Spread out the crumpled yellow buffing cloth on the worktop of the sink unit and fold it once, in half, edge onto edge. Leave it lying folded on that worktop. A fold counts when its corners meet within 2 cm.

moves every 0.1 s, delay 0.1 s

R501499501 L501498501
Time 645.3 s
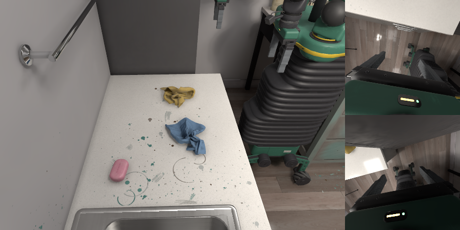C542 R562623573500600500501500600110e630526601 L606622465500600500501500600110e661511503

B500504500
B500515501
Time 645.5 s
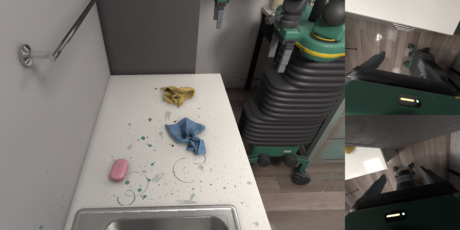C542 R562623573500600500501500600110e630526601 L606621465500600500501500600110e660511502

B501529502
B501541503
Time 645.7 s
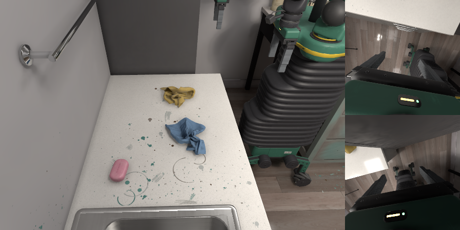C542 R562623572500600500501500600110e629526599 L606621464500600499501501600110e661512500

B501551503
B502558504
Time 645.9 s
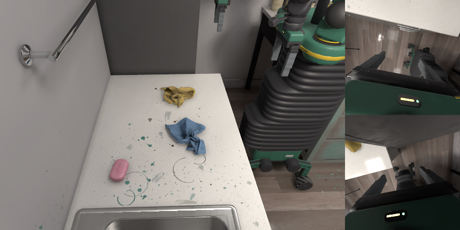C542 R562623560500600499500501600110e629526590 L606621453500600499500501600110e660512491

B502560504
R501498499 B501558504
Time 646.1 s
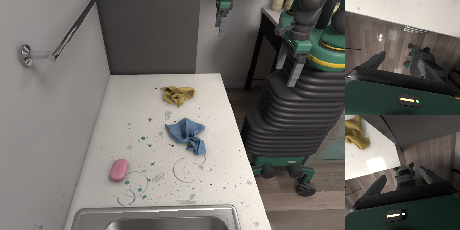C542 R561623544500600500499500600110e628526576 L606621436500600500499500600110e660512478

B501552503
B501543503
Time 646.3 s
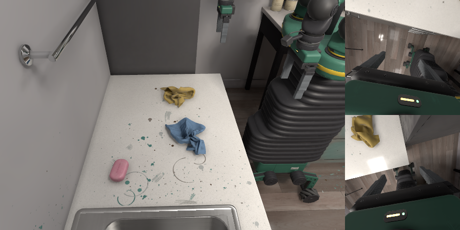C542 R561623532500600501499499600110e628526563 L606622425500600501499499600110e660512465

B501531502
B501518501
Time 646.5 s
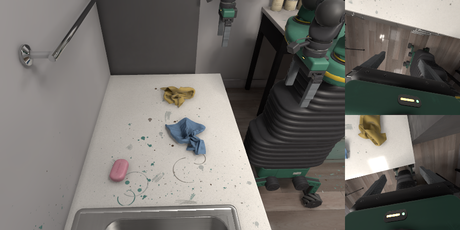C542 R561623519500600501498499600110e628526553 L607622412500600501498499600110e661511455

B503507501
B512505501
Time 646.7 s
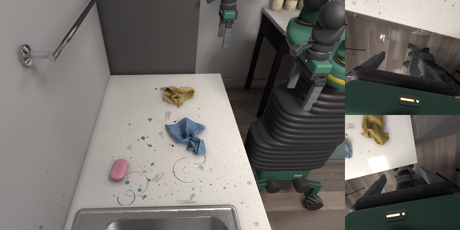C542 R561623517500600501498499600110e628526549 L607622410500600501498499600110e661511451

B526510501
B539517502
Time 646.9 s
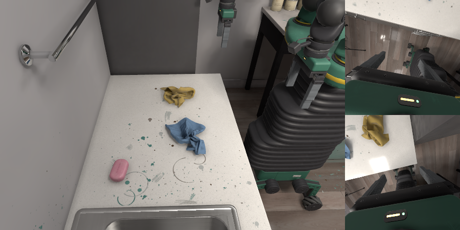C542 R558622518499600500498500600110e625526548 L605620411499600500498500600110e659511450

B547520503
B551522503
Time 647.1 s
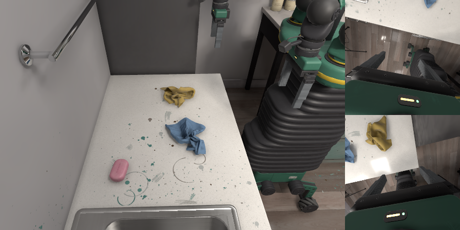C542 R552622517499600499498501600110e617526544 L598620410499600499498501600110e651511446

B549521502
B542517502
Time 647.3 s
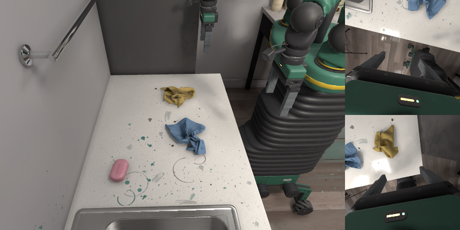C542 R536623506500600500497500600110e606526539 L582622400501600500497500600110e640512441

B531511501
B516505501
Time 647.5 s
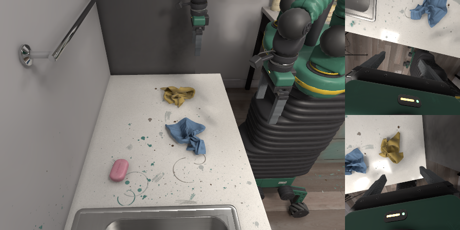C542 R527623501501600501497499600110e596526534 L574623394501600501497499600110e630512436

hold
hold
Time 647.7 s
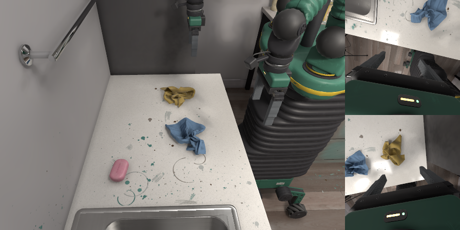C542 R525623500501600501497499600110e593526533 L572622394501600501497499600110e627511435

hold
hold
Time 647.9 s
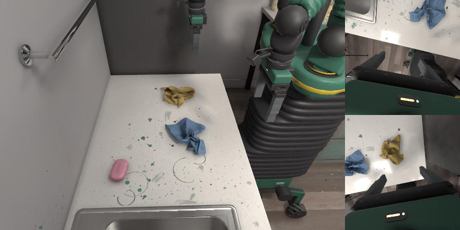C542 R527622503500600500497500600110e593525533 L574621396500600500497500600110e627511436

hold
hold
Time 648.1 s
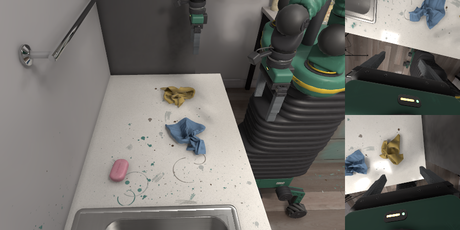C542 R527622503500600500497500600110e592526533 L574621396500600500497500600110e627511435

hold
hold
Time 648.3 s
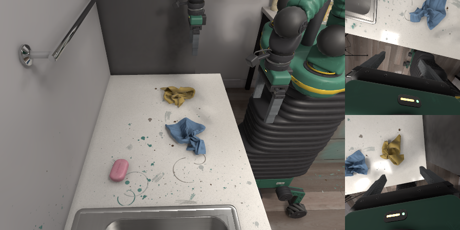C542 R525623501500600500497500600110e592526533 L573622395500600500497500600110e627512435

hold
hold
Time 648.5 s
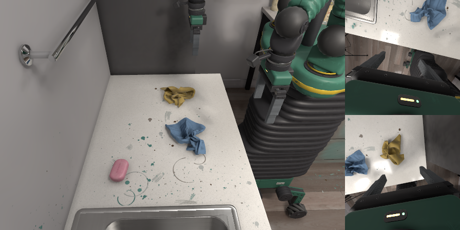C542 R526623501500600500497500600110e592526532 L573622395500600500497500600110e627512435

R500503502500500500497 L495501506500498500497
R499508501500501500488 L489505510500495500488
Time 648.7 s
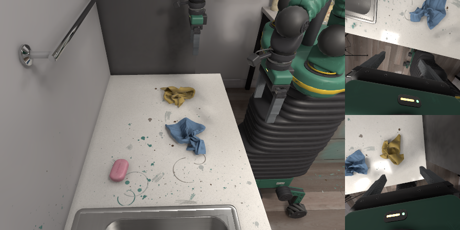C542 R526623502500600500497500600110e592526533 L573621395500600500497500600110e627511435

R498515502500502500500 L480510518500490500500
R496520503500502500489 L472514525500486500490
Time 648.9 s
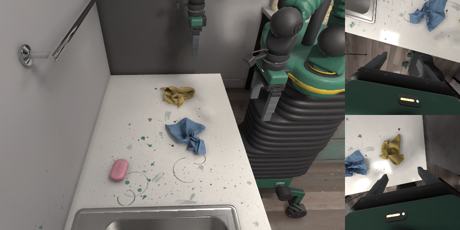C542 R526625502500600500498500600098e592527532 L570623398500600500492500600098e625512435

R496525503500502500500 L466516530500483500500
R495526503500503501490 L463517533500482501489
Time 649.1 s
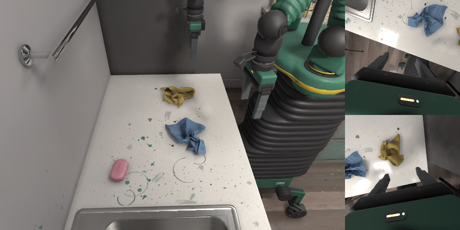C542 R525630502500600500499500600087e590528532 L564627403501600500481500598088e621513434

R496527503499503501500 L463518534500482501500
R496527503499503500490 L463518533500482501490
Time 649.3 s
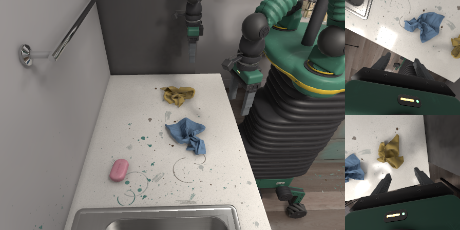C542 R523636502500600501502499600077e587531531 L556631410501600500468500595077e615515434

R496527503500503500500 L463518533500482501500
R496527503500503501489 L463518533500482501490
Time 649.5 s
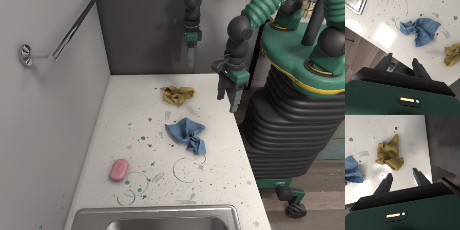C542 R522642503501600500504500600067e585533531 L548635417501600500456500590067e609518435

R496527503500503501500 L463519533500482501500
R496527503500503500490 L463518532500482501490
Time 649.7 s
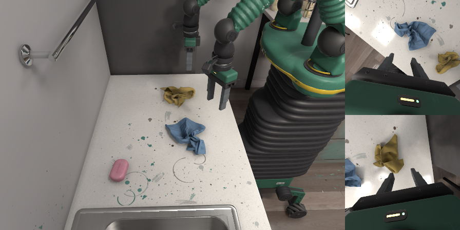C542 R521648503500600500506500600056e582536530 L540639423501600500444500583057e602521437

R496526503 L463518532500482501500
R496526503499502501490 L463518532500482501490
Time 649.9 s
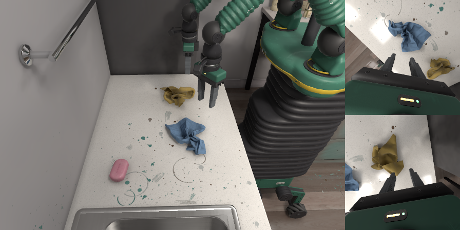C542 R520654504501600500508500600046e579539529 L532643430501600500434501575047e595526439

R496526503499503501500 L464518532500482501500
R496527503500503501495 L466517530500483501495
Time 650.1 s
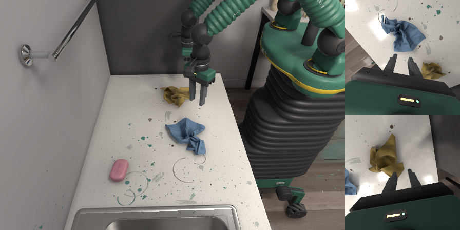C542 R519660504500600500510500600036e577543529 L524648437501600500425501566037e588531443

R497527502500502501500 L472513524500487501500
R499527502500502500500 L480509517500491501500
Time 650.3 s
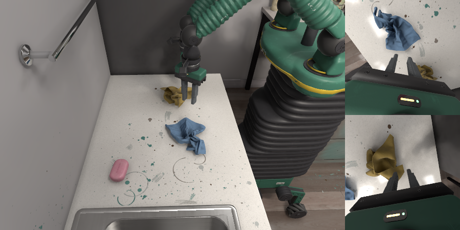C542 R518666505500600500512500599031e575547528 L517651443501600500417501556032e582537447

R500525501 L490503509500495502500
R501523501 L497500504500498501500
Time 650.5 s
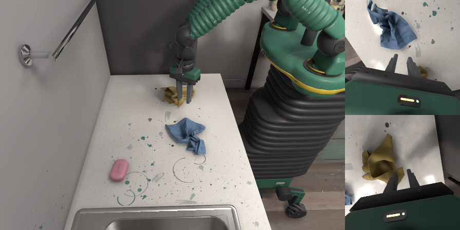C542 R518672505501600500513500599031e572551527 L514653446501600500414501552032e579541449

R501517500
R502510500
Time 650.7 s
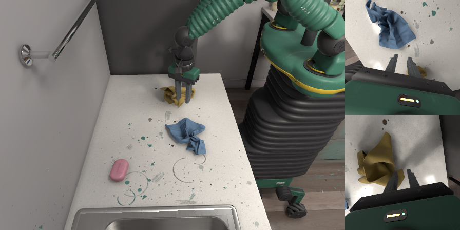C542 R517677505501600500513500599031e571554527 L513653446501600500414501551032e579542450

R501504500
hold
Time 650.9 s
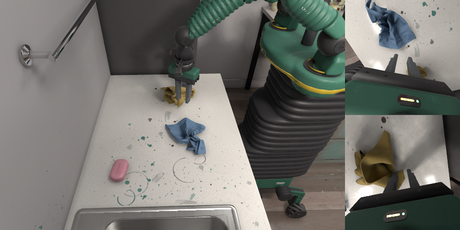C542 R517679505501600500513500599031e570556526 L513653446501600500414501551032e579542450

hold
hold
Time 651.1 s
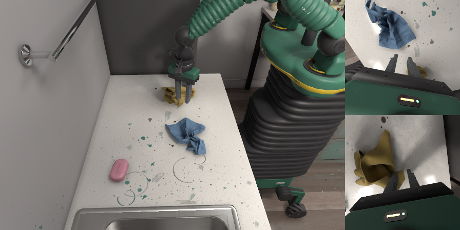C542 R517679505500600500513500599031e570556526 L513653446501600500414500551032e579542450

hold
L502498500
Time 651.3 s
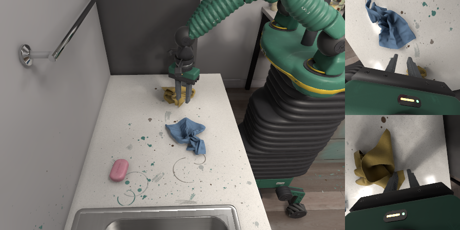C542 R517679505500600500513500599031e570556526 L513653446501600500414500551032e579542450

R502497501 L502497500
L502497500
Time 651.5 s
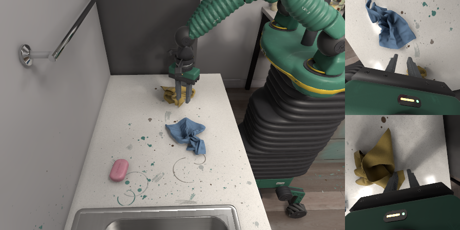C542 R517679505500600500513500599031e570556526 L513653446501600500414500551032e579542450

hold
hold
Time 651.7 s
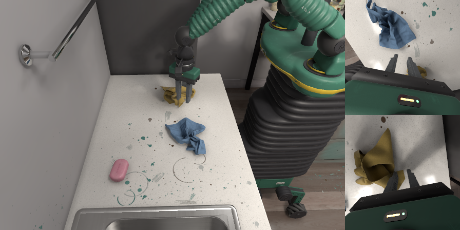C542 R518679505500600500513500599031e570556526 L513653446501600500414500551032e579541449

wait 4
R502499500
R503499500
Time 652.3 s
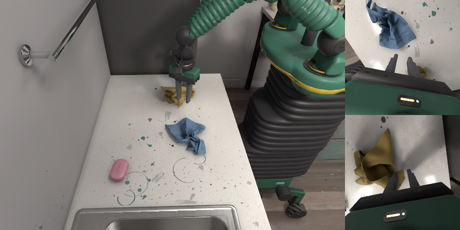C542 R518679505500600500513500599031e570556526 L513653446501600500414500551032e579541449

R504500500
hold
